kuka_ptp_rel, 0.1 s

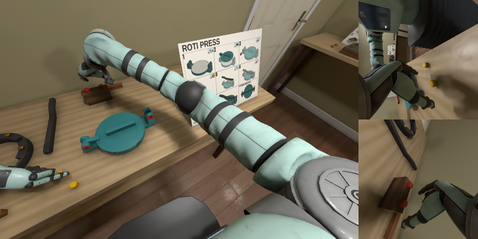R joints 88 11 -40 52 70 -72 -14, 687 78 102, 48 -15 -87, 30 96 0, 50, tips 13 -4 104, 13 81 105, 5 36 63. L joints 77 101 -81 129 -54 48 51, 381 231 48, 42 -27 -87, 53 85 0, 50, tips 12 3 104, 13 -83 106, 5 -36 63. Torso joints 205. Base. Camera 157 -31 439, 54 -29 -79, -39 -92 7

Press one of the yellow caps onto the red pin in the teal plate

R: PTP_REL {A1 -0.87, A2 -0.21, A3 -0.32, A4 -0.13, A5 -0.75, A6 1.12, A7 -0.48}
R: GRIP(32.6)
R: SET_thumb({thumb_x 0.1, thumb_y 1.9, thumb_z -0.3})
R: SET_index({index_x 0.0, index_y -3.8, index_z -0.4})
L: PTP_REL {A1 -0.80, A2 -0.90, A3 -0.43, A4 -0.25, A5 -0.38, A6 -1.21, A7 0.05}
L: GRIP(33.6)
L: SET_thumb({thumb_x 0.1, thumb_y -3.3, thumb_z -0.3})
L: SET_index({index_x 0.0, index_y 1.4, index_z 0.0})
